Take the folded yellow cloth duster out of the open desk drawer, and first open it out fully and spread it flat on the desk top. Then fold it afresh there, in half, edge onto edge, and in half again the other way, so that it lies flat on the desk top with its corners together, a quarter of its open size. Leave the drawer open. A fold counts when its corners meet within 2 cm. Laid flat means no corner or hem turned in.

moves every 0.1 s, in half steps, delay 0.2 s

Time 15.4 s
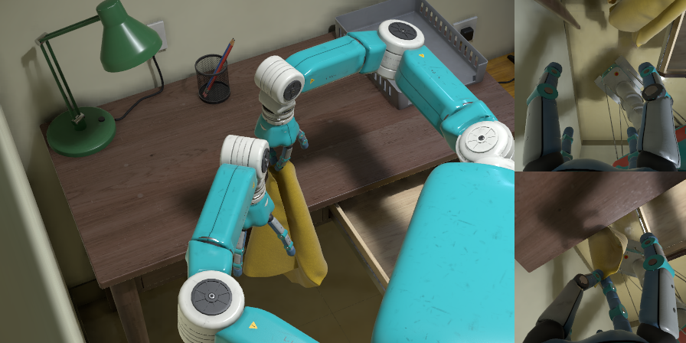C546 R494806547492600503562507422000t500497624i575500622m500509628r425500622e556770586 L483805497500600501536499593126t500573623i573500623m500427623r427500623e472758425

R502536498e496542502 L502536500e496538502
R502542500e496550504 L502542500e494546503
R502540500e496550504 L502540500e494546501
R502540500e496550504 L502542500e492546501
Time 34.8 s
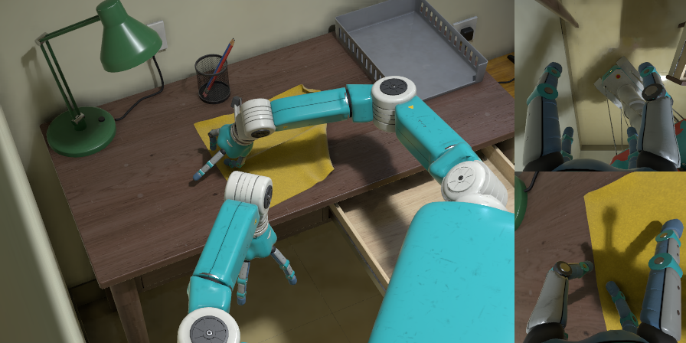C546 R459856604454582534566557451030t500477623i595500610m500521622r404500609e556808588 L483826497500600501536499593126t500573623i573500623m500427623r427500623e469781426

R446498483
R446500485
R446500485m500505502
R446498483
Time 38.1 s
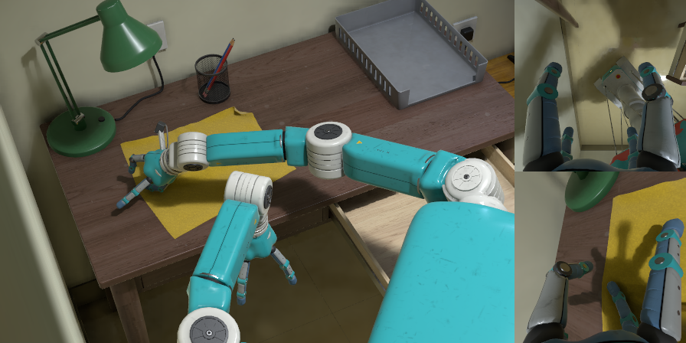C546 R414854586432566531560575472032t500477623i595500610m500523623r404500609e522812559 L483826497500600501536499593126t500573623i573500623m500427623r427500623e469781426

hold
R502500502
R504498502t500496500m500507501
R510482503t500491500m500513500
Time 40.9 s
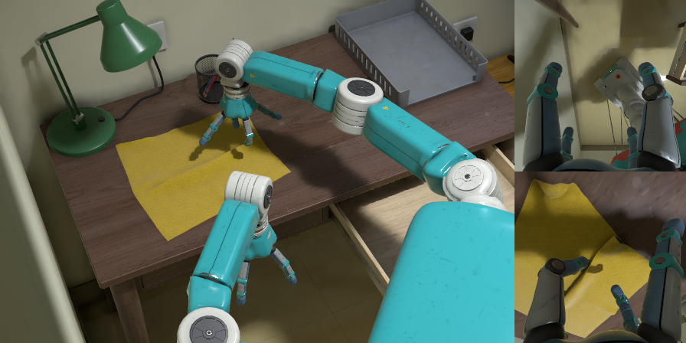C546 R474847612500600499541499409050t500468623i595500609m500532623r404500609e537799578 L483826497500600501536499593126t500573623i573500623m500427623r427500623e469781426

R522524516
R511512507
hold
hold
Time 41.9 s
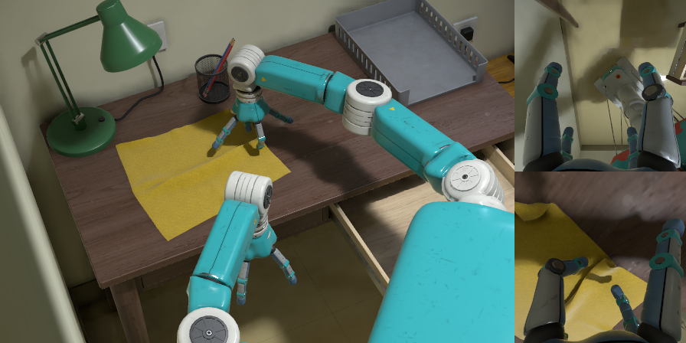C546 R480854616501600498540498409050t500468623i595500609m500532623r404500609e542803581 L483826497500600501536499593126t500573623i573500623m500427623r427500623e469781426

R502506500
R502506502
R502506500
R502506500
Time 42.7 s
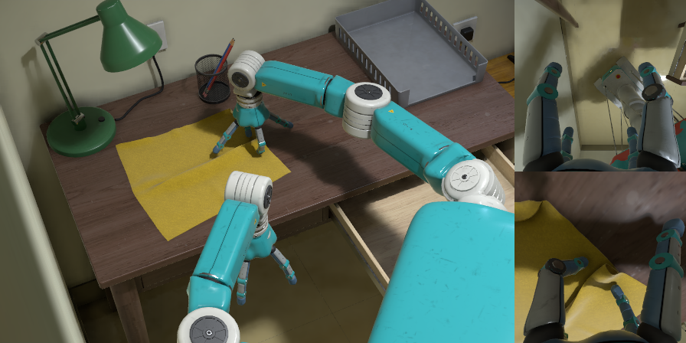C546 R480858616501600498540498409050t500468623i595500609m500532623r404500609e542805581 L483826497500600501536499593126t500573623i573500623m500427623r427500623e469781426

R502496498
R502496498
Rt500499500
hold
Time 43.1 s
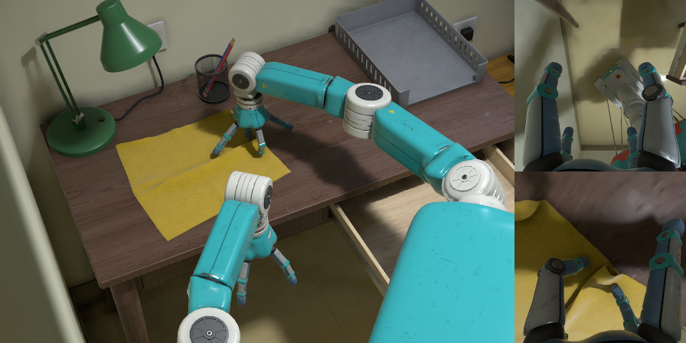C546 R480859616500600499540499409050t500469623i595500609m500532623r404500609e543805581 L483826497500600501536499593126t500573623i573500623m500427623r427500623e469781426

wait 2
R502498500t500490500m500508500
R502500498498502498500t500479500m500517500
R506500497t500468498m500524500
R508502495t500461495m500527500
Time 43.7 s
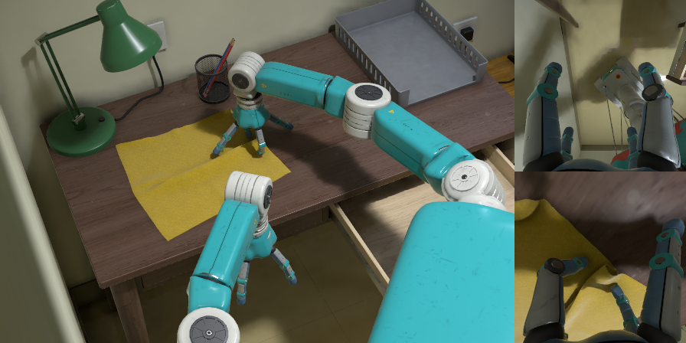C546 R480859616501600499540498409053t500467623i595500609m500533623r404500609e542805581 L483826497500600501536499593126t500573623i573500623m500427623r427500623e469781426

R510504497500502500500t500466492m500521499
R510500497t500477493m500513499
R510498495500502500500t500495499m500507499
R512500495t500510505
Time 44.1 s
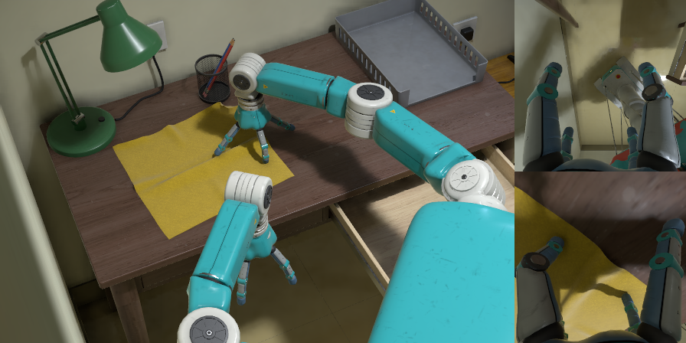C546 R481859616501600498539498408122t500426619i595500609m500561624r404500609e544806582 L483826497500600501536499593126t500573623i573500623m500427623r427500623e469781426

R512502497500502502500t500515507
R512502497t500512505
R516504496500502500500t500510504
R516504496i501500499m500498501
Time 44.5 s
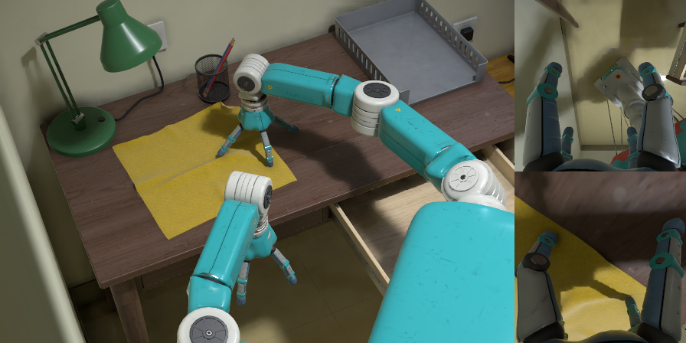C546 R483860615501600498538498407126t500424620i595500609m500568623r404500609e548806584 L483826497500600501536499593126t500573623i573500623m500427623r427500623e469781426

R518504496498502498500t500509503i499500500m500492502r501500501
R520506496t500512503i497500502m500485503r505500504
R520506498498502498500t500513504i495500504m500484503
R520506498t500511503i495500504m500488502r505500504
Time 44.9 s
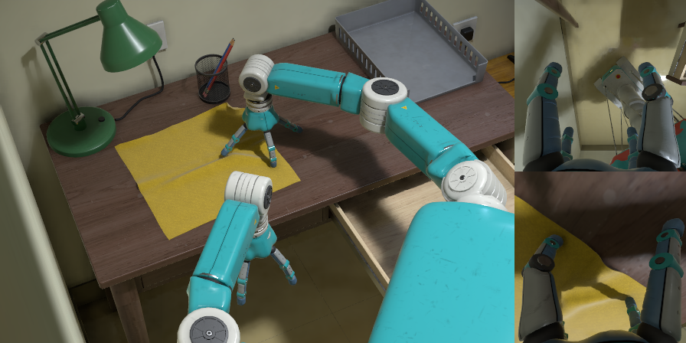C546 R485859614500600499537499407124t500429622i595500610m500567624r404500609e552806586 L483826496500600501536499593126t500573623i573500623m500427623r427500623e469781426

R520508498498502498500t500506501i497500503m500495500r505500504
R522508500t500503500m500500499r505500504
R524508500500502496500i501500499r506500504
R524506500t500503499r502500501
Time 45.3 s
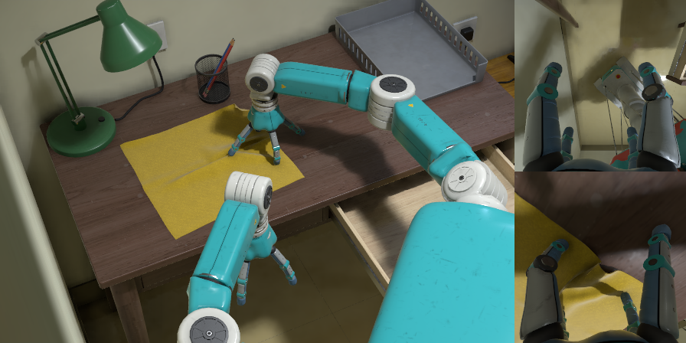C546 R488859614499600499536499407106t500437625i587500616m500556625r410500613e556806588 L483826496500600501536499593126t500573623i573500623m500427623r427500623e469781426

R524504500498502498500r499500499
R524504500i502500499r497500498
R524504500500502500500i502500498m500500499r496500497
R524502500500504498500i503500498r496500497
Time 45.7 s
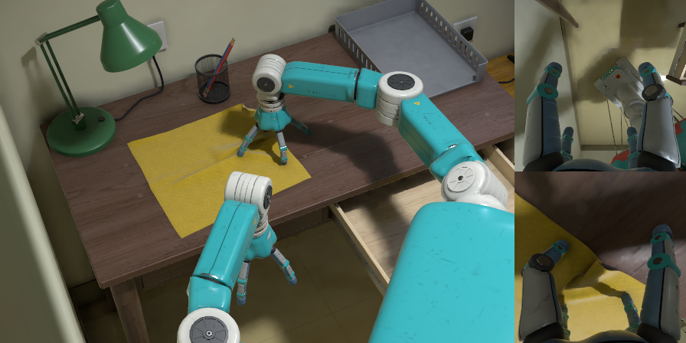C546 R492859614500600499535499406107t500437623i588500616m500558624r414500616e561806590 L483826496500600501536499593126t500573623i573500623m500427623r427500623e469781426

R524504502i503500497r496500497
R524504502t500502501i503500497
R526502501t500503500i503500497m500499500r497500498
R526504503498502500500
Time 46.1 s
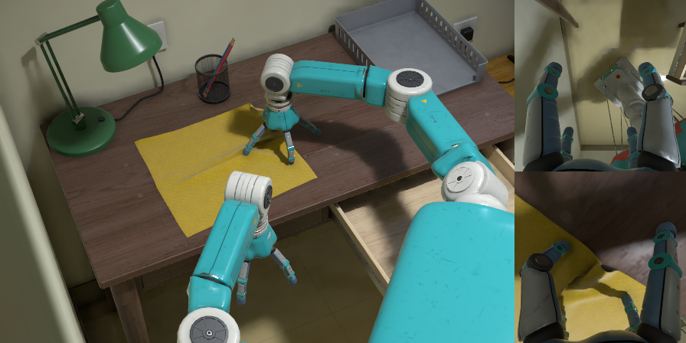C546 R496859614500600499533499406106t500438623i591500613m500557623r410500613e566805592 L483826497500600501536499593126t500573623i573500623m500427623r427500623e469781426

R520504504
Ri505500496r499500499
Rt500502501
Rr499500499
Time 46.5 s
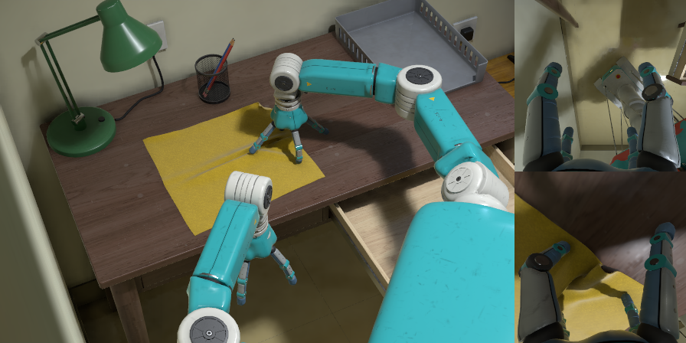C546 R501859615500600499532499405104t500439623i590500614m500557623r406500611e571804593 L483826496500600501536499593126t500573623i573500623m500427623r427500623e469781426

hold
R506504501t500501501m500501501r497500497
R512504501498500496500t500495501i501500499m500507501
R518504502t500491501i501500499m500513501
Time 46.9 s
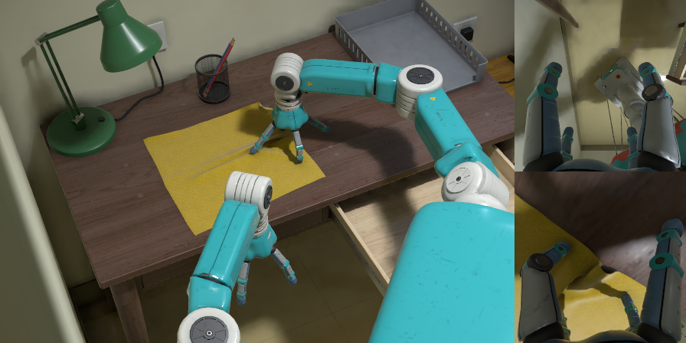C546 R501859615500600500532500405104t500440623i595500610m500557623r407500611e571804593 L483826496500600501536499593126t500573623i573500623m500427623r427500623e469781426

R526504503t500490500m500513499
R535504505t500492499i502500498m500509499
R541504508t500495499m500505499
R547502509m500502499
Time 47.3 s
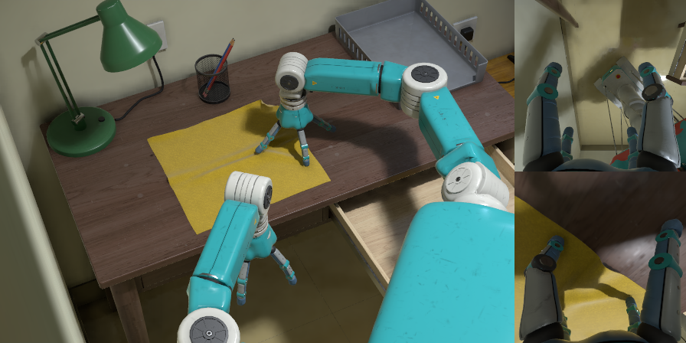C546 R505859615501600499532499405126t500428623i594500610m500570624r407500611e573804593 L483826496500600501536499593126t500573623i573500623m500427623r427500623e469781426

R551500511498502498500
R556500513t500502501m500499500
R556500513498502500500t500503501
R558500512t500504501
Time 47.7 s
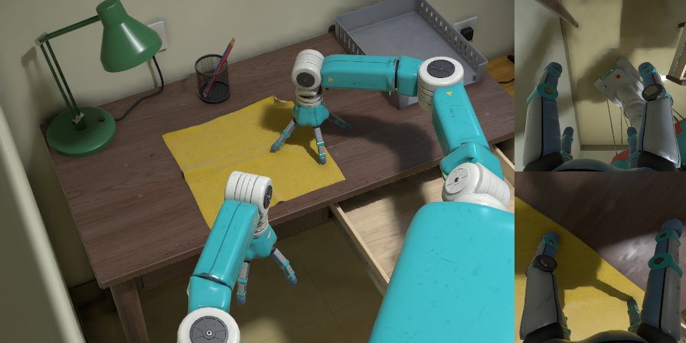C546 R515859617501600499532499405126t500423622i594500610m500573623r407500612e582801594 L483826497500600501536499593126t500573623i573500623m500427623r427500623e469781426

R558500514t500504501
R556500517t500504501
R554500517t500504502
R550500517
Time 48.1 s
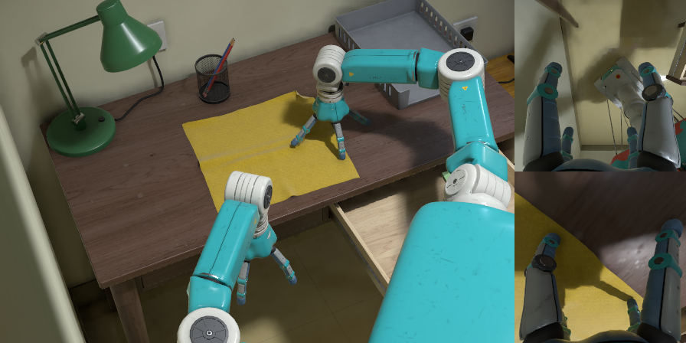C546 R527859620501600499531499405126t500426622i594500610m500573623r407500612e592796594 L483826497500600501536499593126t500573623i573500623m500427623r427500623e469781426

R546500516
R542502514
R535502513
R529500509
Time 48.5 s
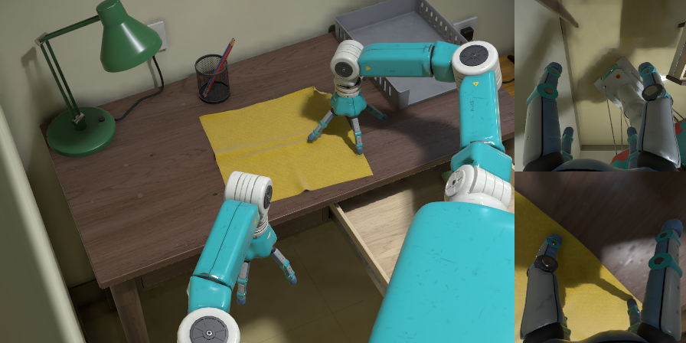C546 R537859624501600499531499405126t500428623i594500610m500573623r407500612e599791593 L483826497500600501536499593126t500573623i573500623m500427623r427500623e469781426

R519502506
R512502503
hold
hold
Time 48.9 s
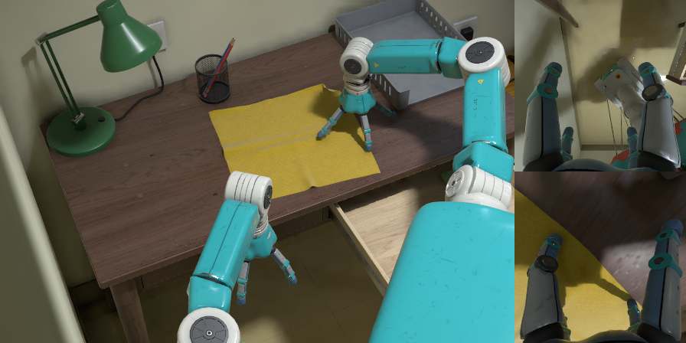C546 R542859626501600499531499405126t500428623i594500610m500573623r407500612e603788592 L483826496500600501536499593126t500573623i573500623m500427623r427500623e469781426

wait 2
R502486500t500506501m500494500
R502470502t500512500m500487500
R498458504t500511500m500488500
R494454505500502500500t500509499m500489500
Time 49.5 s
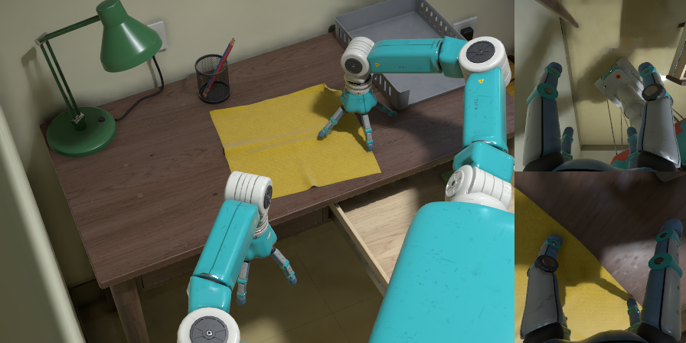C546 R542858626501600499531499405126t500429624i594500610m500571623r407500612e603787592 L483826497500600501536499593126t500573623i573500623m500427623r427500623e469781426

R491462509506508499500t500506500m500489500
R485472516510514499500t500505500m500488500
R480478520516520498500t500505500m500489500
R476480524520524500500t500506500m500489500
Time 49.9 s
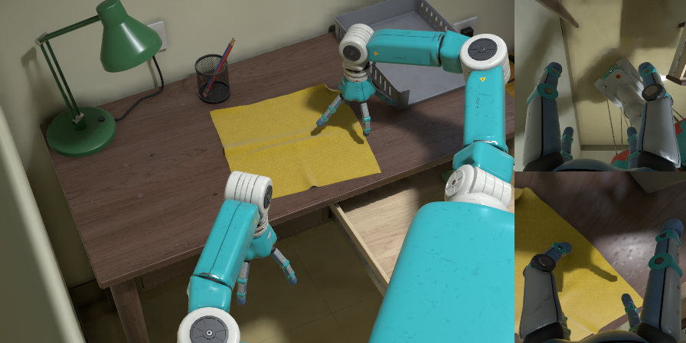C546 R541850627501600500528500404100t500442624i595500610m500556623r407500612e603785592 L483826497500600501536499593126t500573623i573500623m500427623r427500623e469781426

R476482524520526498500t500507500m500488500
R475482529520528498500t500508500m500488500
R473484529520528498500t500508500m500488500
R475486531522526498500t500508500m500488500
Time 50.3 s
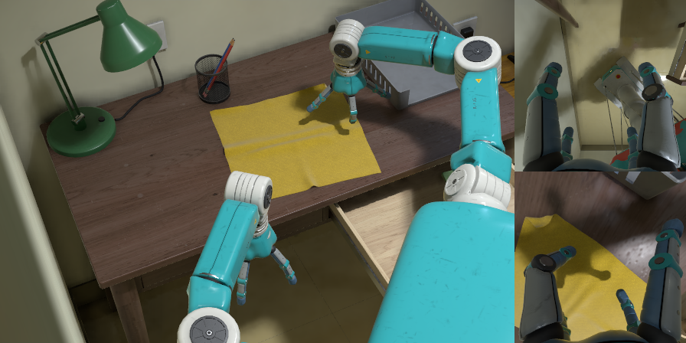C546 R536846633503599513512512401080t500449624i595500610m500543623r407500611e599788593 L483826497500600501536499593126t500573623i573500623m500427623r427500623e469781426

R477488532522526500500t500509500m500487500
R480492536520526500500t500512500m500489500
R484496538518522498500t500513500m500494500
R486500540516520498500t500513499m500496499
